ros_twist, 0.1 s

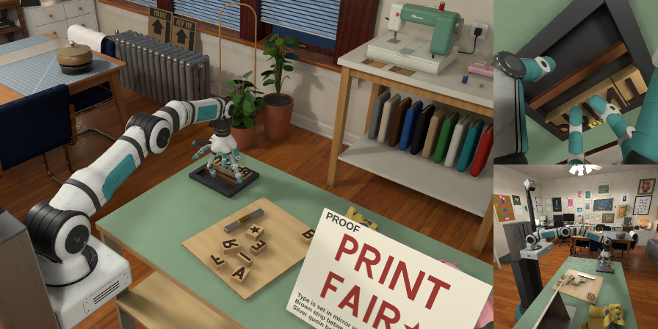R 790 147 48, 0 0 -100, 100 -1 0, 53, tips 0 -51 146, 111 -36 129, 15 21 147, -15 21 147, -111 -36 129. Base. Camera -299 -827 1044, 65 52 -56, 63 -78 1

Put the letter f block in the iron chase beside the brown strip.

twist: {linear: {x: 0.032, y: -0.009, z: 0.013}, angular: {x: -0.05, y: -0.63, z: 0.00}}
gripper: {position: 0.053}
thumb: {thumb_x: 0.000, thumb_y: 0.000, thumb_z: 0.000}
index: {index_x: 0.000, index_y: 0.000, index_z: 0.000}
middle: {middle_x: 0.000, middle_y: 0.000, middle_z: 0.000}
ring: {ring_x: 0.000, ring_y: 0.000, ring_z: 0.000}
little: {little_x: 0.000, little_y: 0.000, little_z: 0.000}
cmd_vel: {linear: {x: 0.000, y: 0.000}, angular: {z: 0.00}}
